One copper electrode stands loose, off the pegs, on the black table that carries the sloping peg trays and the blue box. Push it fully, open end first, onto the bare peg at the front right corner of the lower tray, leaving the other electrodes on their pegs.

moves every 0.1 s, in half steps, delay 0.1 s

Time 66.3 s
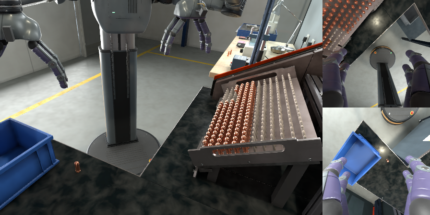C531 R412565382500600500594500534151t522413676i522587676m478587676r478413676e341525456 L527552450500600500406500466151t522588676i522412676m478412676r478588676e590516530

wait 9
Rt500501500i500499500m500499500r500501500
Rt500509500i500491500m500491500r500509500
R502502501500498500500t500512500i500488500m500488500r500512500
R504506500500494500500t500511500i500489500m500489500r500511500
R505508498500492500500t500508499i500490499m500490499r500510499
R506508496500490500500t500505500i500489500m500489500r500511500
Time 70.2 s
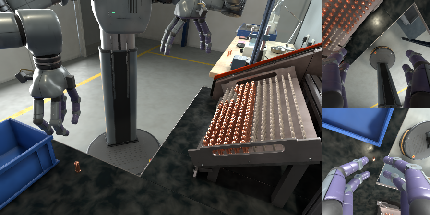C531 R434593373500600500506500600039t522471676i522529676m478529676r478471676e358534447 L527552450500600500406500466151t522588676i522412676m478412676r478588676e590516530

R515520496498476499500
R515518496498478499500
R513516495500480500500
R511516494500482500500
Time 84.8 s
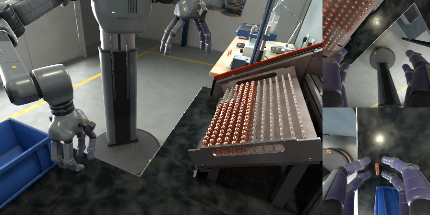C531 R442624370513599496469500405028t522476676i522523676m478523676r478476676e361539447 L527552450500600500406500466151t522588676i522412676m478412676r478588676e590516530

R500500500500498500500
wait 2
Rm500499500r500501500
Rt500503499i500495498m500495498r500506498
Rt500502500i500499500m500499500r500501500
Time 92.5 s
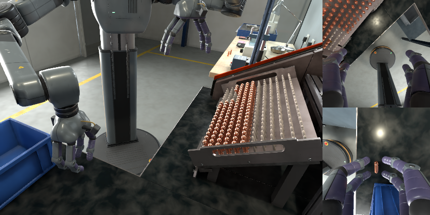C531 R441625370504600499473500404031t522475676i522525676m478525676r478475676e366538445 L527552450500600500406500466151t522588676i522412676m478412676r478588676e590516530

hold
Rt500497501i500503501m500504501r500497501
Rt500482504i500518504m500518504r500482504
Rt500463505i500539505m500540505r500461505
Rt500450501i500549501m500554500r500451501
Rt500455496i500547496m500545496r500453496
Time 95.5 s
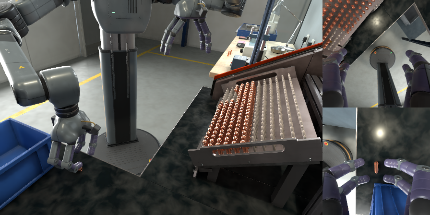C531 R442625370504600498473499404043t522464662i522526656m478526656r478474656e366538445 L527552450500600500406500466151t522588676i522412676m478412676r478588676e590516530

Rt500507499m500497500
Rt500505500
Rt500506500i500499500
Rt500504499i500498499m500498499r500502499
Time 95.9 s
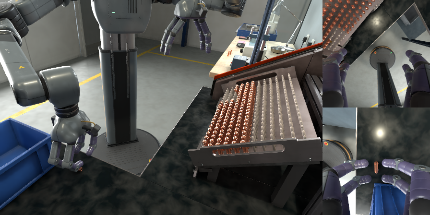C531 R442625370504600498473499404030t522474656i522523656m478522656r478478656e366538445 L527552450500600500406500466151t522588676i522412676m478412676r478588676e590516530

Rt500502500i500499500m500499500r500501500
R500502500t500500499i500498499m500498499r500502499
Rt500500501i500500501m500501500r500499500
R499504502
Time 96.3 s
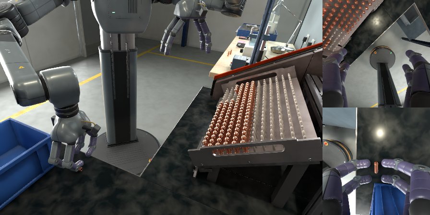C531 R442625370504600498473499404025t522478656i522522655m478521655r478479656e366538445 L527552450500600500406500466151t522588676i522412676m478412676r478588676e590516530

Rm500501501
R500504500
hold
R500504500t500500499
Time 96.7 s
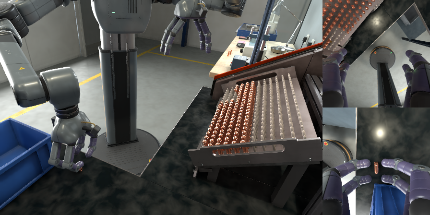C531 R442626370504600498473499404025t522478656i522522656m478522656r478478656e366539445 L527552450500600500406500466151t522588676i522412676m478412676r478588676e590516530

R500504500
R500504500
R500504500
hold
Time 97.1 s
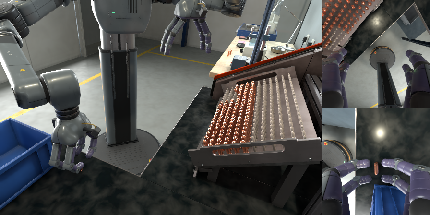C531 R442627370504600498473499404025t522478656i522522656m478522656r478478656e367539445 L527552450500600500406500466151t522588676i522412676m478412676r478588676e590516530

R499502502
hold
hold
R500500500
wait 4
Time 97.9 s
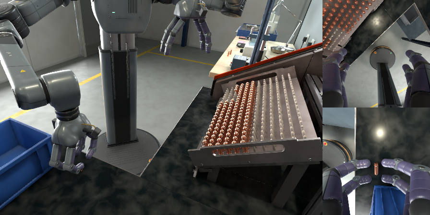C531 R442627370504600498473499404025t522478656i522522656m478522656r478478656e367539445 L527552450500600500406500466151t522588676i522412676m478412676r478588676e590516530

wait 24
R500502500
R500506500
R500512500
R500514500
R500518500
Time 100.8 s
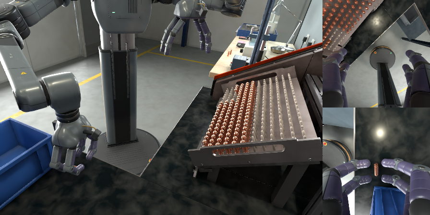C531 R442629370504600499473500404025t522478656i522522656m478522656r478478656e367540445 L527552450500600500406500466151t522588676i522412676m478412676r478588676e590516530

R500520500
R500520500502500501500
R502518501
R502518501
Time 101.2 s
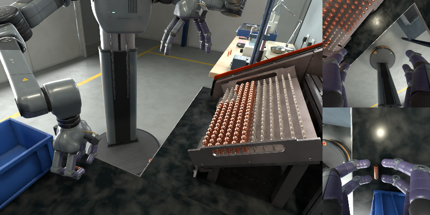C531 R442634370503600500473500404025t522478656i522522656m478522656r478478656e369541445 L527552450500600500406500466151t522588676i522412676m478412676r478588676e590516530

R499516502
R499510502
R500508500
hold
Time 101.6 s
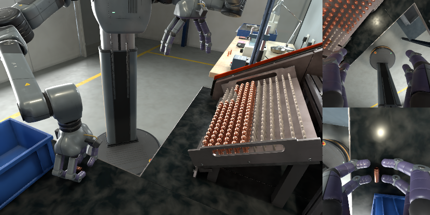C531 R442637370503600499473500404025t522478656i522522656m478522656r478478656e370542445 L527552450500600500406500466151t522588676i522412676m478412676r478588676e590516530

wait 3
R500500500
R500502500
R500504500
hold
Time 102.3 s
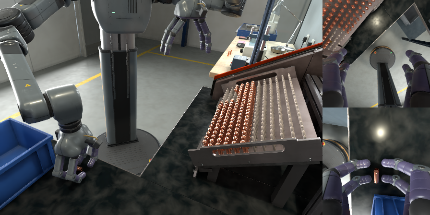C531 R442637370503600499473500404025t522478656i522522656m478522656r478478656e370543445 L527552450500600500406500466151t522588676i522412676m478412676r478588676e590516530

R500502500
R500502500
R499502502
R499504502t500505500i500494499m500495500r500505500
hold
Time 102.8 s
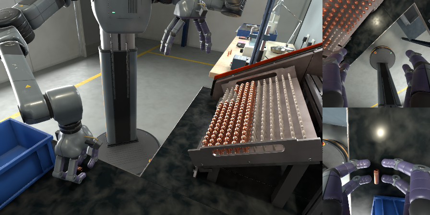C531 R442638370503600499473500404025t522478656i522522656m478522656r478478656e370543445 L527552450500600500406500466151t522588676i522412676m478412676r478588676e590516530

R500502500
Rt500503500i500495500m500496500r500504500
Rt500503500i500496500m500496500r500504500
Ri500496500m500496500r500504500
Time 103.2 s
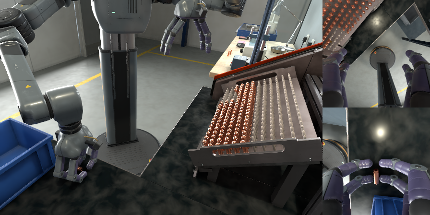C531 R442638370503600499473500404013t522483656i522515656m478516655r478483655e370543445 L527552450500600500406500466151t522588676i522412676m478412676r478588676e590516530

Rt500503500i500495500m500496500r500504500
Rt500504500m500501500r500499500
Ri500495500m500501500
Rt500504500i500495500
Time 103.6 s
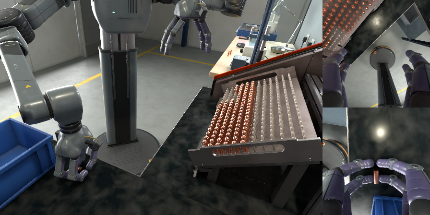C531 R442638370503600499473500404004t522487656i522510656m478515656r478485656e371543445 L527552450500600500406500466151t522588676i522412676m478412676r478588676e590516530

Rt500504500
Rt500504500r500499501
Rt500504500
Rt500500499i500498499m500499500r500501500
Rt500500498i500496498m500498499r500502499
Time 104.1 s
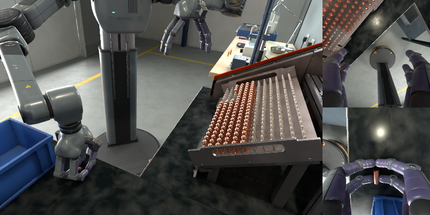C531 R442638370503600499473500404000t522492657i522507656m478515655r478484655e371543445 L527552450500600500406500466151t522588676i522412676m478412676r478588676e590516530

Rt500501497i500494496m500496498r500504498
R500502500t500502498i500495497
hold
Rm500497499
R500502500r500503499
hold
Rt500501500i500498499m500499500r500501500
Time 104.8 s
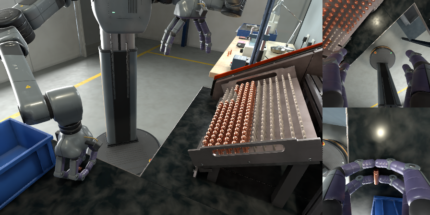C531 R442638370503600499473500404000t522490656i522506655m478514654r478485654e371543445 L527552450500600500406500466151t522588676i522412676m478412676r478588676e590516530

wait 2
R499496502
R499490502t500503498i500496497m500497499r500503499
R500486500i500496498
R500486500
R500490500
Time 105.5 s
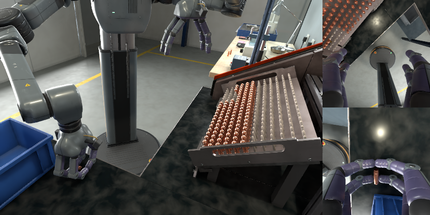C531 R442637370503600499473500404000t522490655i522506655m478514655r478485655e370542445 L527552450500600500406500466151t522588676i522412676m478412676r478588676e590516530

hold
hold
hold
R504500497500496500500t500501500i500498499m500499500r500501500
